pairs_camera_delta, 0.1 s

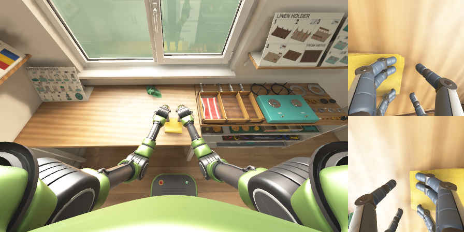R 49 7 993, -9 39 92, -2 92 -39, 40, tips 0 -29 145, 12 28 146, -12 28 146. L -56 8 993, 9 39 92, -1 -92 39, 40, tips 0 29 145, 12 -28 146, -12 -28 147. Base. Head 0 58. Camera 1651, 0 -53 -85

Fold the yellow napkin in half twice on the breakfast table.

R: position x=+0 y=-1 z=-2 grip=+1 thumb thumb_x=+0 thumb_y=+0 thumb_z=+0 index index_x=+0 index_y=+1 index_z=+0 middle middle_x=+0 middle_y=+0 middle_z=+0 | L: position x=+0 y=+0 z=+0 rotation rx=+0.1 ry=+0.0 rz=+0.0 thumb thumb_x=+0 thumb_y=+0 thumb_z=+0 index index_x=+0 index_y=+0 index_z=+0 middle middle_x=+0 middle_y=-1 middle_z=+0 | base forward=+0 left=+0 turn_left=+0.0
